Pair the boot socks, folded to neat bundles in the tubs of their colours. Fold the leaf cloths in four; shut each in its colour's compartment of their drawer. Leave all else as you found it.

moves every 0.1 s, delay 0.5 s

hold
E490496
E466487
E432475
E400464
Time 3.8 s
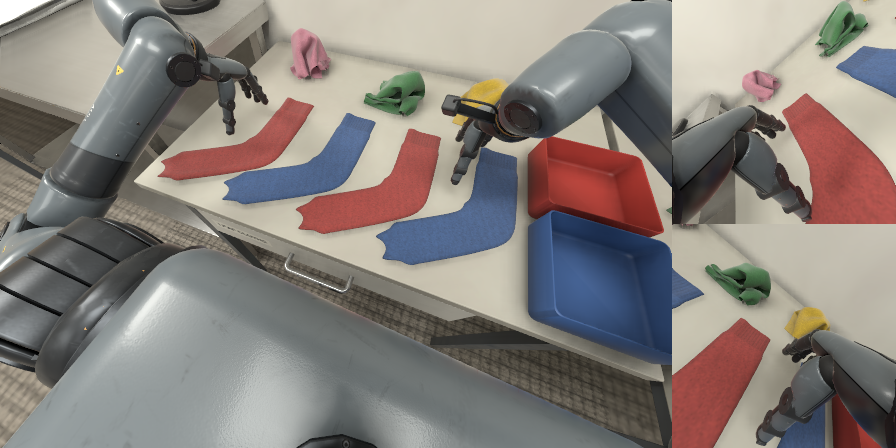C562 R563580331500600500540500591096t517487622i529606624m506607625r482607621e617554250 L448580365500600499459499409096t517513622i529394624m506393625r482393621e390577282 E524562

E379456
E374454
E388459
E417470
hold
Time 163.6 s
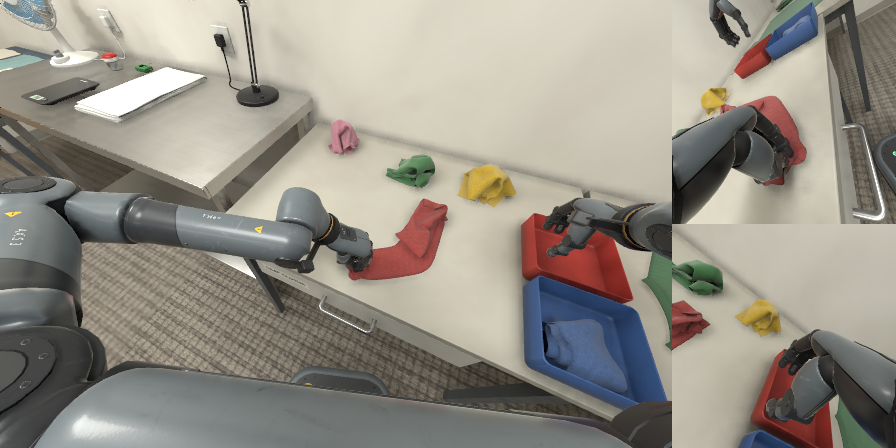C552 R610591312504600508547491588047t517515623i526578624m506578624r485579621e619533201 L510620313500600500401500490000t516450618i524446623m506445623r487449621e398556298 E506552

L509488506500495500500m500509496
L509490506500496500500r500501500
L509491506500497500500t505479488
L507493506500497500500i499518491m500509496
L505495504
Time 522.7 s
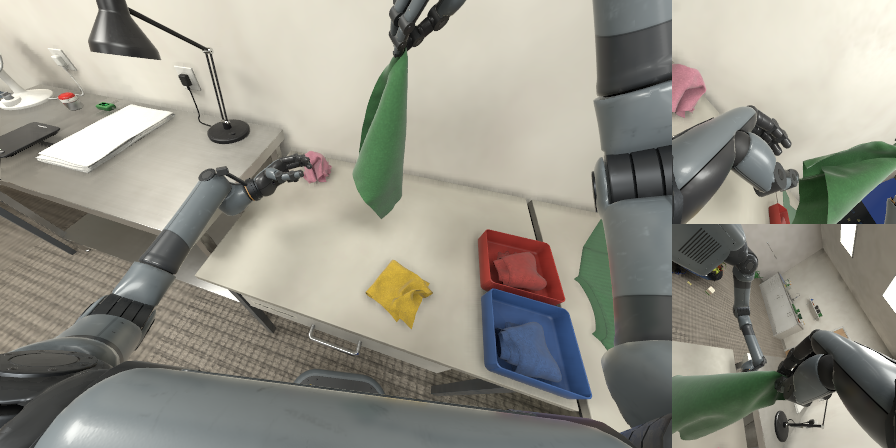C552 R526523357460588525414474456000t519545621i524555624m506545623r486543556e590541296 L477593370591469472469495405032t517477623i526429625m506430625r487460567e405600273 E506552

hold
hold
hold
hold
hold
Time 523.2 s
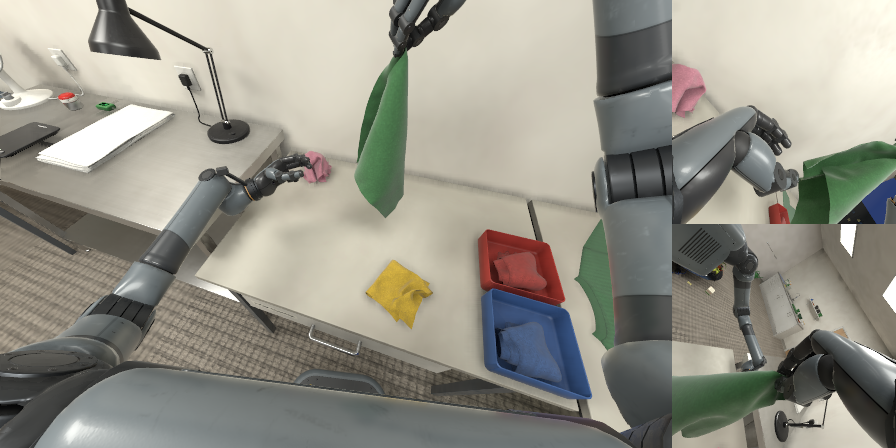C552 R526523357460588525414474456000t519545621i524555624m506545623r486543556e590541296 L477593370591469472469495405032t517477623i526429625m506430625r487460567e405600273 E506552

hold
hold
hold
hold
hold
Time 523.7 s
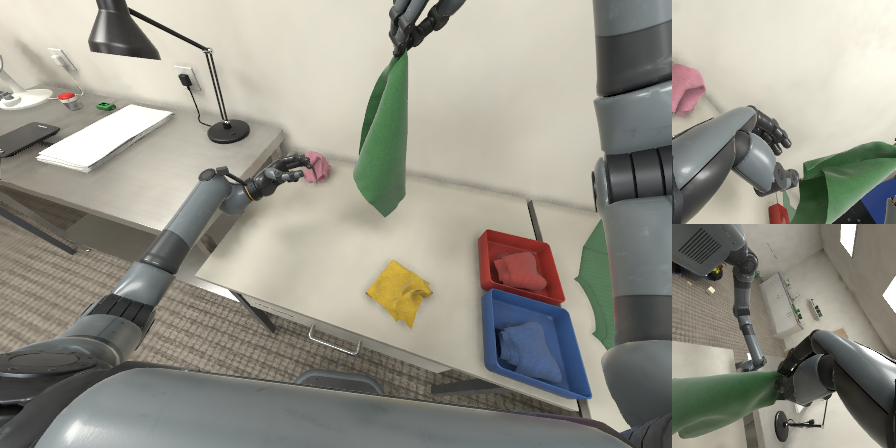C552 R526523357460588525414474456000t519545621i524555624m506545623r486543556e590541296 L477593370591469472469495405032t517477623i526429625m506430625r487460567e405600273 E506552

hold
hold
hold
hold
hold
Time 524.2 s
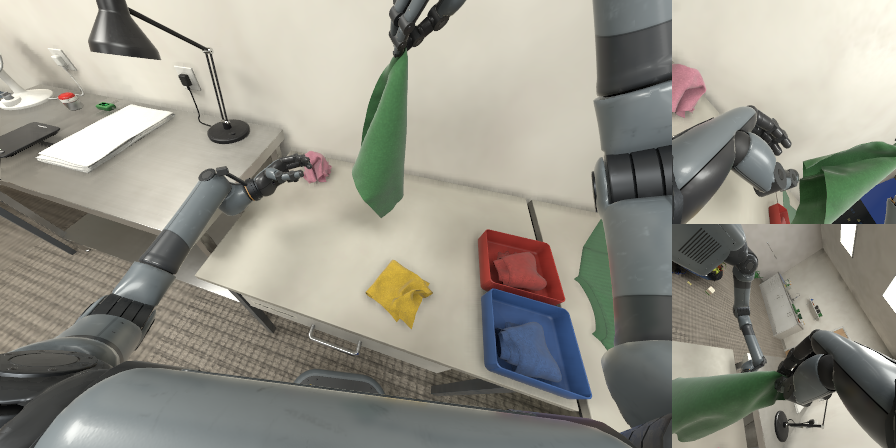C552 R526523357460588525414474456000t519545621i524555624m506545623r486543556e590541296 L477593370591469472469495405032t517477623i526429625m506430625r487460567e405600273 E506552

hold
hold
hold
hold
hold
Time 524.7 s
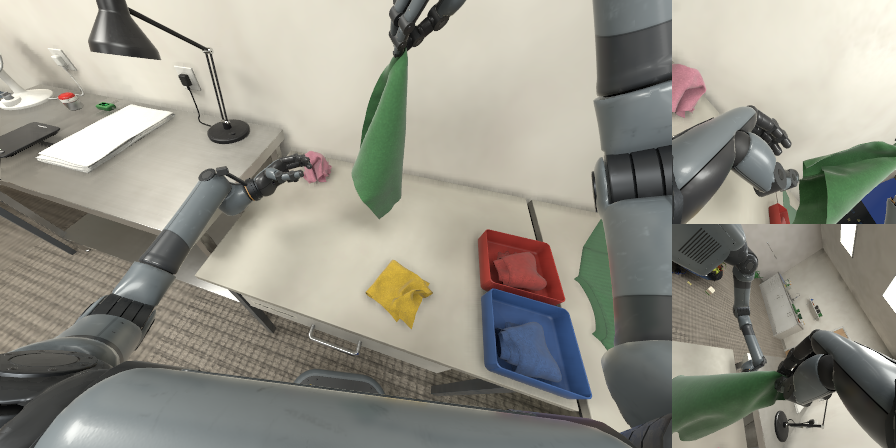C552 R526523357460588525414474456000t519545621i524555624m506545623r486543556e590541296 L477593370591469472469495405032t517477623i526429625m506430625r487460567e405600273 E506552

hold
hold
hold
hold
hold
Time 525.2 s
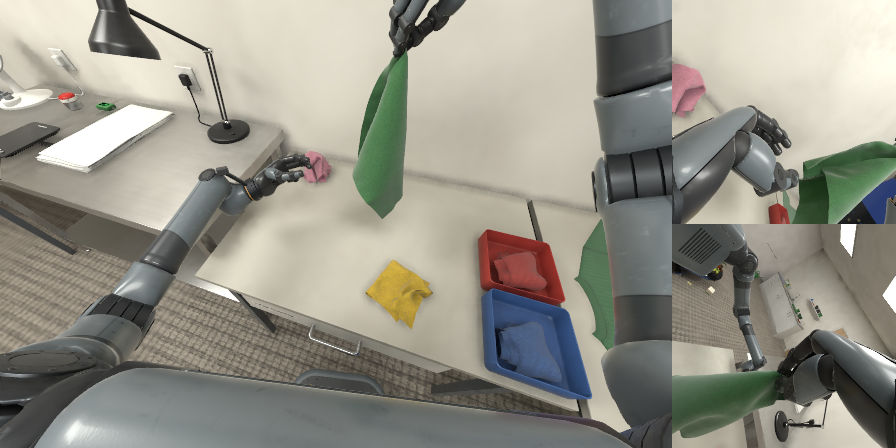C552 R526523357460588525414474456000t519545621i524555624m506545623r486543556e590541296 L477593370591469472469495405032t517477623i526429625m506430625r487460567e405600273 E506552

hold
hold
hold
hold
hold
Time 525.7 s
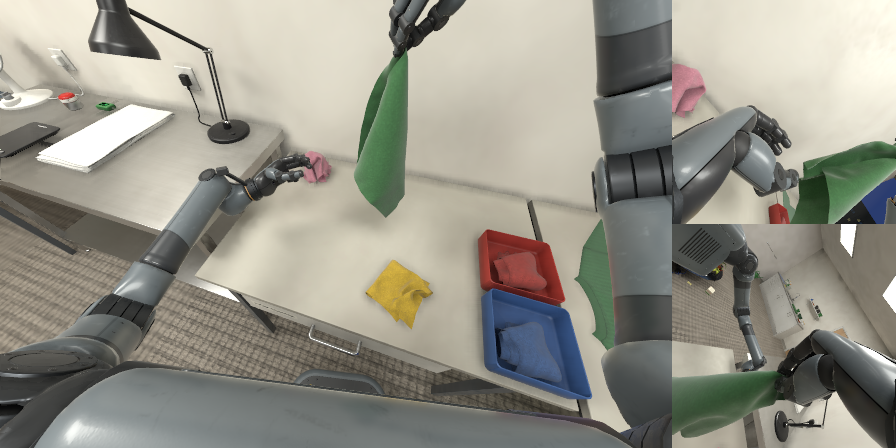C552 R526523357460588525414474456000t519545621i524555624m506545623r486543556e590541296 L477593370591469472469495405032t517477623i526429625m506430625r487460567e405600273 E506552

hold
hold
hold
hold
hold
hold
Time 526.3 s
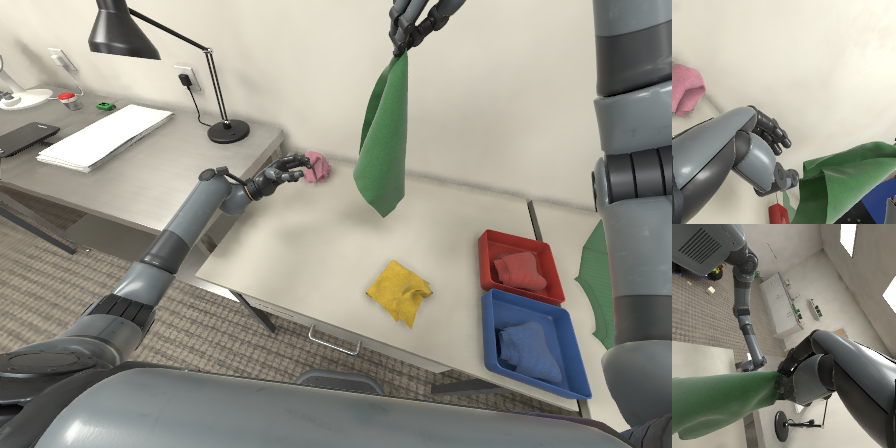C552 R526523357460588525414474456000t519545621i524555624m506545623r486543556e590541296 L477593370591469472469495405032t517477623i526429625m506430625r487460567e405600273 E506552

hold
hold
L502500500498503499500
L504501499495506498500
L506501499492510497500
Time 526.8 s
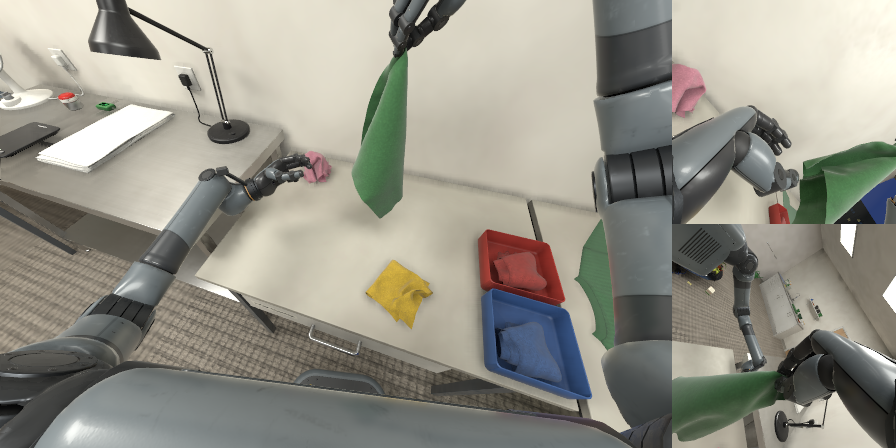C552 R526523357460588525414474456000t519545621i524555624m506545623r486543556e590541296 L477593370591469472469495405032t517477623i526429625m506430625r487460567e405600273 E506552

L507501499490513496500
L509500499490514496500e515501514
L510501498490514496500t500499501i500501500
L510501498490513496500t500499501
L509500498490513496500t500499500
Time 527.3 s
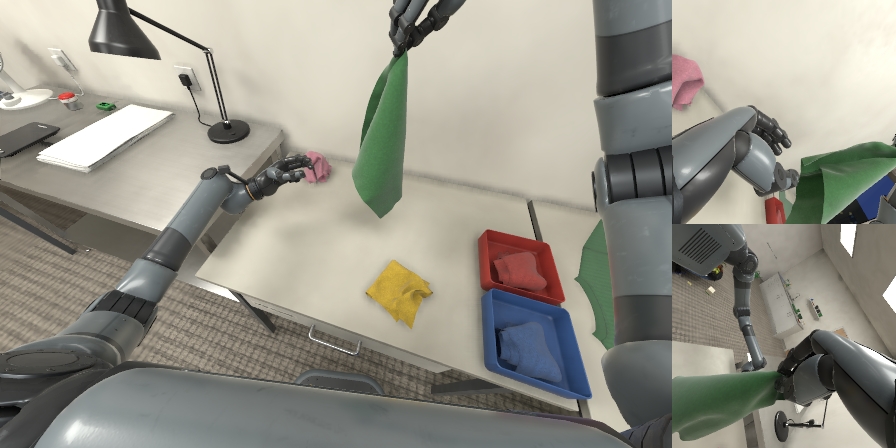C552 R526523357460588525414474456000t519545621i524555624m506545623r486543556e590541296 L478593369588466468463491407032t517477623i526429625m506430625r487460567e406599274 E506552

L509500498489514496500
L509500498489514496500
L510500498490513496500
L510500497490513496500
L509500497490513496500e521498512
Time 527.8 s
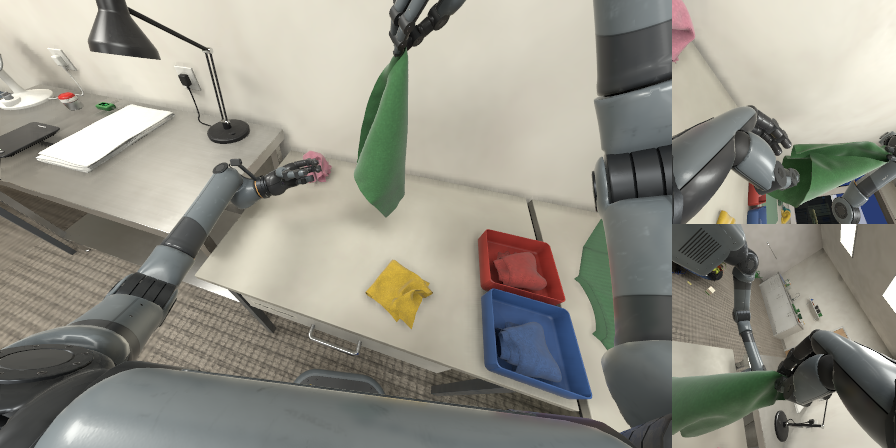C552 R526523357460588525414474456000t519545621i524555624m506545623r486543556e590540296 L482593368575452456440478423031t517477624i526430625m506430625r487460567e412598282 E506552

L510500497489513497500e522500510
L510500497488512500500
L510499497487512502500
L510498497487512502500
L510498497487511503500
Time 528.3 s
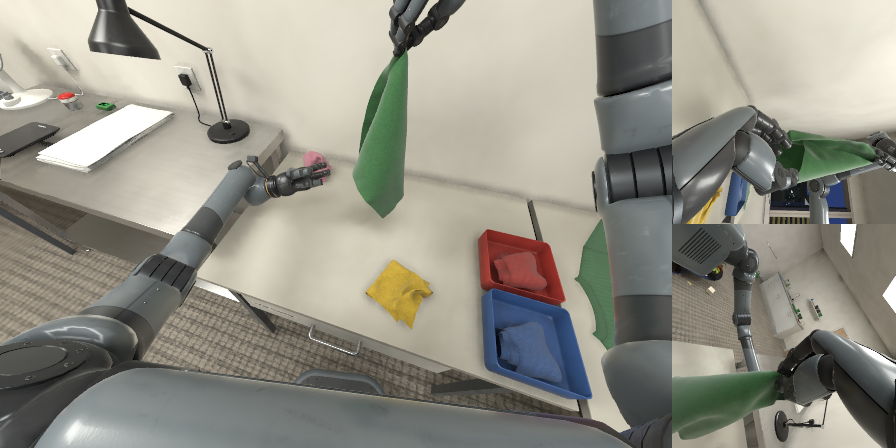C552 R526523357460588525414474456000t519545621i524555624m506545623r486543556e590541296 L487592366559437450421470446030t517476624i526430625m506430625r487460567e420596290 E506552

L510498497487511503500
L510497496487511503500
L511497496487511503500
L510496497487511503500
L509497497488510503500
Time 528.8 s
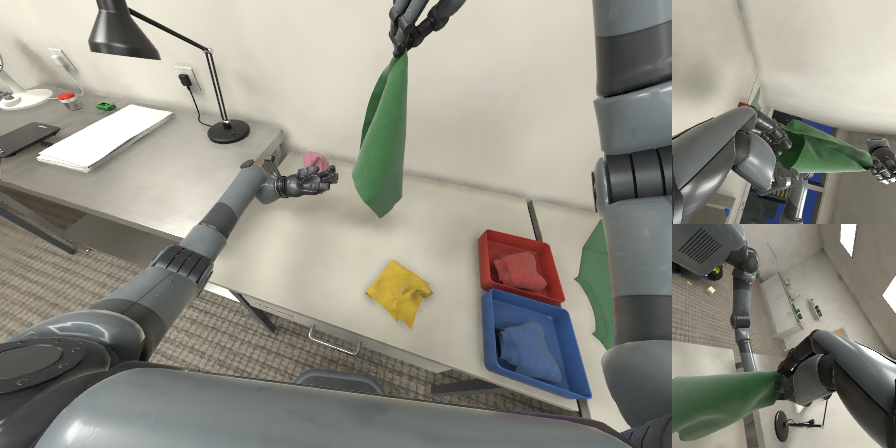C552 R526523357460588525414474456000t519545621i524555624m506545623r486543556e590541296 L492592365548425454412460473030t517476624i526430625m506430625r487460567e427595294 E506552

L508498498490509502500
L507498498492507502500
L506498498495505501500
L503499499497502501500
hold
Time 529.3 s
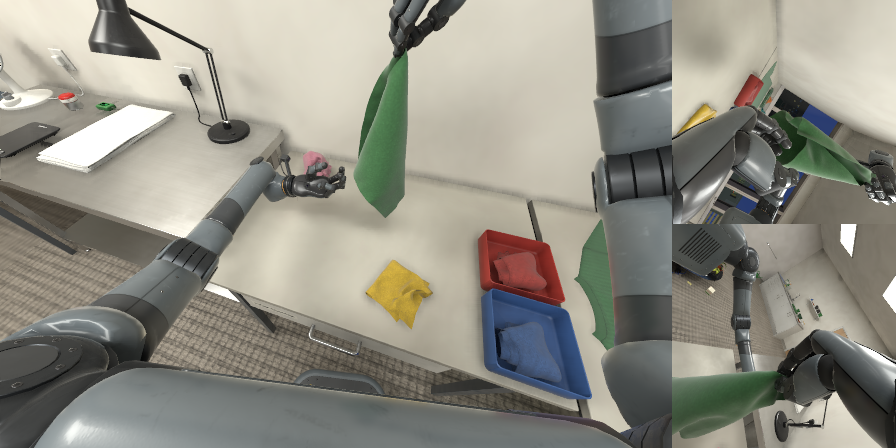C552 R526523357460588525414474456000t519545621i524555624m506545623r486543556e590541296 L497590364544418464412452502030t517476624i526430625m506430625r487460567e429593297 E506552

L499500500
hold
hold
hold
hold
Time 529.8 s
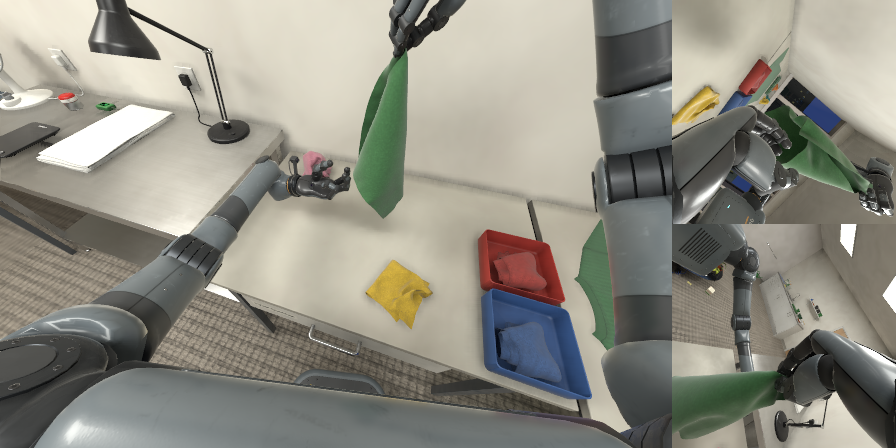C552 R526523357460588525414474456000t519545621i524555624m506545623r486543556e590541296 L500589363543415469414451516030t517476624i526430625m506430625r487460567e431592298 E506552

hold
L504500498500501500500
L508500497500502500500
L513499495500502500500
L515499494499503500500
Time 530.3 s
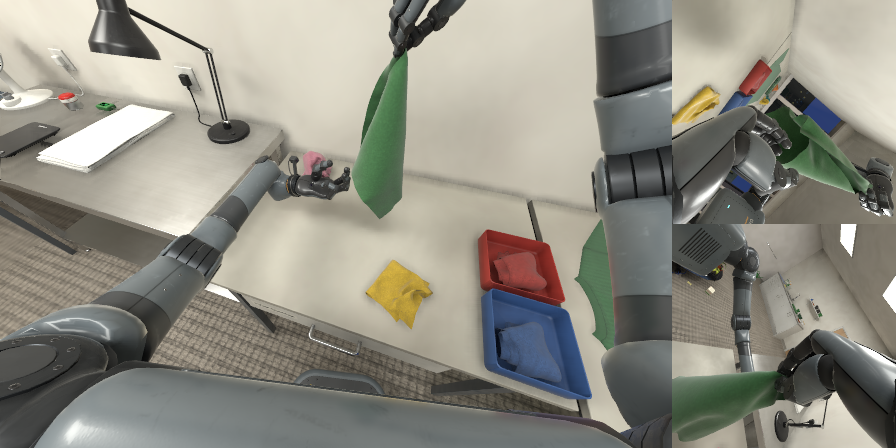C552 R526523357460588525414474456000t519545621i524555624m506545623r486543556e590541296 L500589363543415469414451516030t517476624i526430625m506430625r487460567e431592298 E506552

L516498494499503500500
L515496495500503500500
L515494495500502500500
L515492496e506504498
L512490498e505504498
L508487501t500499500i500501500m500501500e502501500
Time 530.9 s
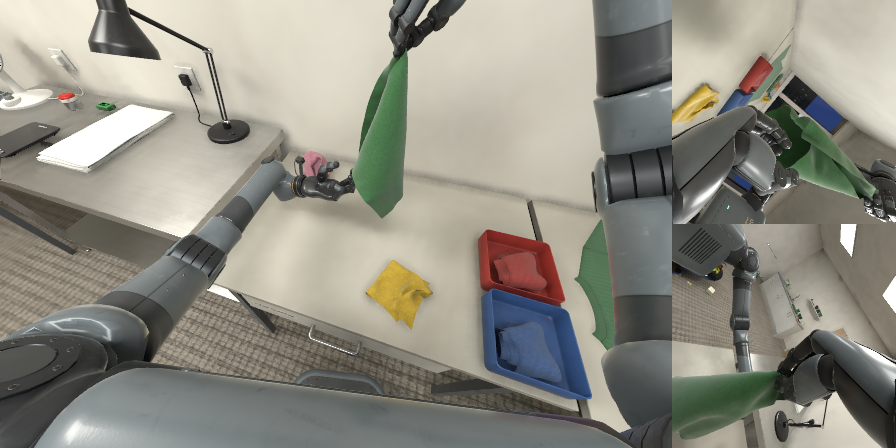C552 R526523357460588525414474456000t519545621i524555624m506545623r486543556e590541296 L505589361542415469415451519030t517476624i526430625m506430625r487460567e433592298 E506552

L505486502
L503485502i500502500
L501486502i500501500m500501500
L501486502
L500488502
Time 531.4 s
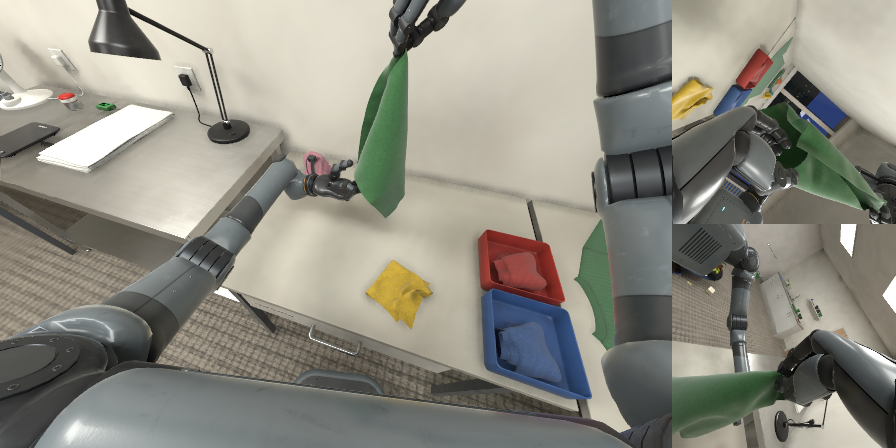C552 R526523357460588525414474456000t519545621i524555624m506545623r486543556e590541296 L512585359541415467416451522030t517476624i526430625m506430625r487460567e437593298 E506552

L500491501
hold
L500499500
hold
hold
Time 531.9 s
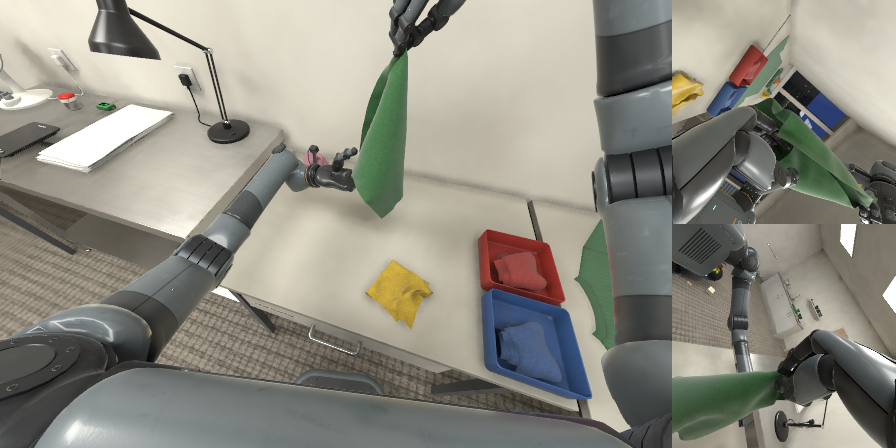C552 R526523357460588525414474456000t519545621i524555624m506545623r486543556e590541296 L514578360541415468416451522028t517475624i525432625m506431625r487460567e436592298 E506552

hold
hold
hold
hold
hold
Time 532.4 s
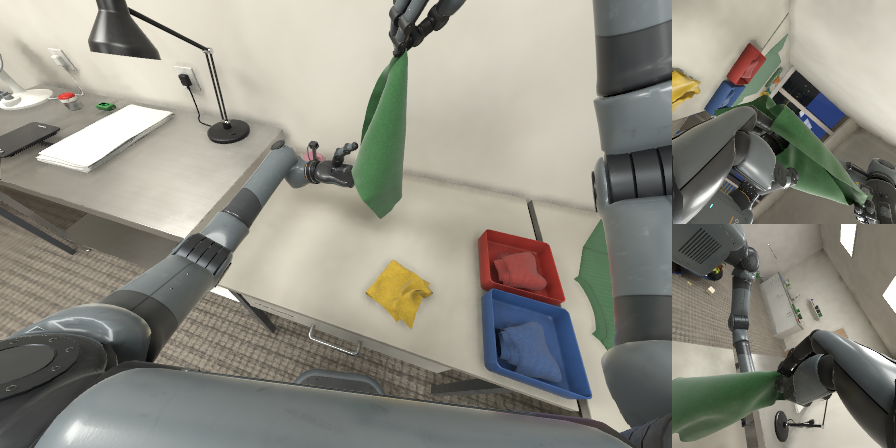C552 R526523357460588525414474456000t519545621i524555624m506545623r486543556e590541296 L514575361541415468416451522028t517475624i525432625m506431625r487460567e436592299 E506552

hold
hold
hold
L501499502t500499500i500503500m500501500
L502499504t500495500i499506500m500505500
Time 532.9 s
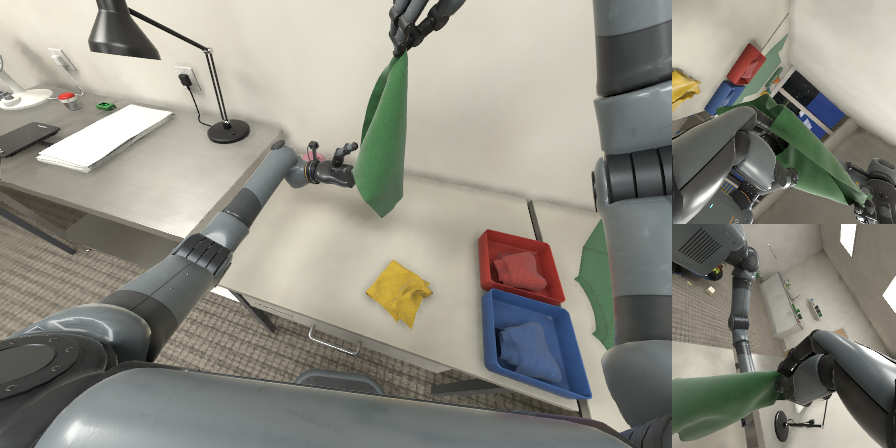C552 R526523357460588525414474456000t519545621i524555624m506545623r486543556e590541296 L514576361541415468416451522028t517475624i525432625m506431625r487460567e436592299 E506552

L502499505m500505500
L501499503t500495500m500505500
Lt500497499i500504499m500502499
Lt501489497i499508498m500505498r500500498
Lt500496500i500503500m500504500r500500499
L500500500
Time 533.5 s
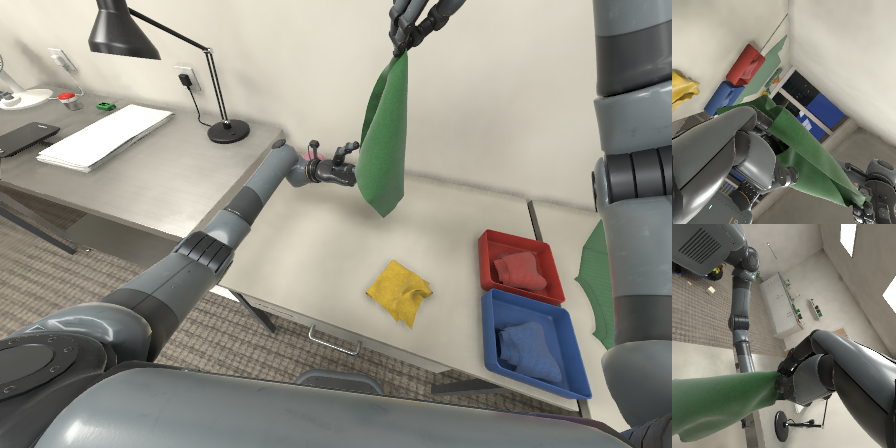C552 R526523357460588525414474456000t519545621i524555624m506545623r486543556e590541296 L515575362541415468416451522022t517473624i525435625m506434625r487460567e437591300 E506552

Lt499501502i500503501m500503501r500500501
Lt500498501i500505500m500505500
Lt500496500i499506500m500505500
Lt500494500i499507500m500505500
Lt500494500i499506499m500505500
